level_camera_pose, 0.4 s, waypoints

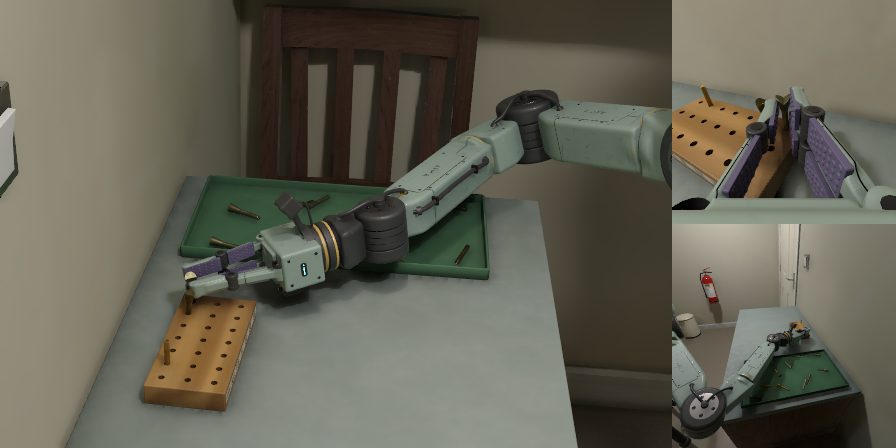R -138 738 1168, -91 12 -39, -39 9 92, 11. Base. Camera 790, 2 49 87, 100 -4 0
R466684542409512461461509592011 B500500500

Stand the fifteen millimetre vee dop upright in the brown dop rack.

R466684542409512461462509592026
